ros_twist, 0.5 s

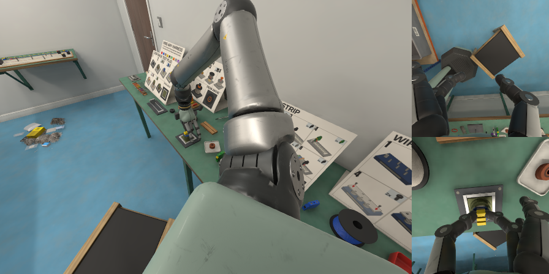R 457 -572 56, -2 1 -100, -90 44 2, 10, tips 0 -14 143, 23 78 145, 0 14 146, -23 77 145. L 454 149 213, 0 0 -100, 82 -57 0, 57, tips 0 38 145, 23 -102 130, 0 -36 146, -23 -99 133. Base. Head -63 43. Camera 91 -74 588, 33 -65 -69, -89 -46 0

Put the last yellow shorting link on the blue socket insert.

right_twist: {linear: {x: -0.001, y: -0.001, z: 0.009}, angular: {x: 0.00, y: 0.00, z: 0.00}}
right_gripper: {position: 0.022}
right_thumb: {thumb_x: 0.000, thumb_y: -0.020, thumb_z: 0.002}
right_index: {index_x: 0.000, index_y: 0.019, index_z: -0.010}
right_middle: {middle_x: 0.000, middle_y: 0.021, middle_z: 0.002}
right_ring: {ring_x: 0.000, ring_y: 0.020, ring_z: -0.010}
left_twist: {linear: {x: -0.017, y: -0.049, z: -0.007}, angular: {x: 0.00, y: 0.00, z: 0.02}}
left_gripper: {position: 0.057}
left_thumb: {thumb_x: 0.000, thumb_y: 0.000, thumb_z: 0.000}
left_index: {index_x: 0.000, index_y: 0.000, index_z: 0.000}
left_middle: {middle_x: 0.000, middle_y: 0.000, middle_z: 0.000}
left_ring: {ring_x: 0.000, ring_y: 0.000, ring_z: 0.000}
cmd_vel: {linear: {x: 0.000, y: 0.000}, angular: {z: 0.000}}
head: {pan: 0.00, tilt: 0.00}
